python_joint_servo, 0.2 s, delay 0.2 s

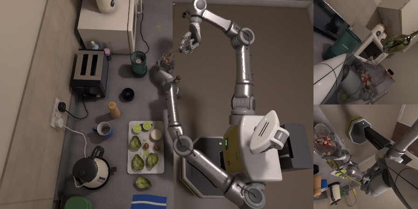R joints -38 97 54 80 -21 102 -15, 407 -498 1242, 65 74 -14, -64 44 -63, 0, tips 17 42 133, 25 55 136, 7 55 135, -11 47 60. L joints 93 -18 -67 50 -159 16 -37, 466 -570 1015, -29 -94 -18, -96 29 0, 56, tips 13 -15 134, 25 -87 135, 6 -88 135, -11 -88 131. Torso joints 630. Camera 564 184 2219, -3 -35 -94, -100 -2 4
right.servo_j([-0.662, 1.698, 0.934, 1.403, -0.359, 1.785, -0.261])
right.gripper.move(0.000)
right.move_thumb(0.017, 0.042, 0.133)
right.move_index(0.025, 0.055, 0.136)
right.move_middle(0.007, 0.055, 0.135)
right.move_ring(-0.011, 0.047, 0.060)
left.servo_j([1.621, -0.316, -1.162, 0.867, -2.771, 0.288, -0.653])
left.gripper.move(0.056)
left.move_thumb(0.013, -0.015, 0.134)
left.move_index(0.025, -0.087, 0.135)
left.move_middle(0.006, -0.088, 0.135)
left.move_ring(-0.011, -0.088, 0.131)
torso.move(0.630)

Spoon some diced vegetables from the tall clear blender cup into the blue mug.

right.move_thumb(0.009, 0.060, 0.126)
right.move_index(0.023, 0.045, 0.131)
right.move_middle(0.006, 0.049, 0.132)
left.servo_j([1.621, -0.315, -1.162, 0.868, -2.770, 0.289, -0.653])
left.gripper.move(0.040)
left.move_thumb(0.015, -0.042, 0.129)
left.move_index(0.024, -0.072, 0.133)
left.move_middle(0.006, -0.079, 0.134)
left.move_ring(-0.011, -0.084, 0.131)
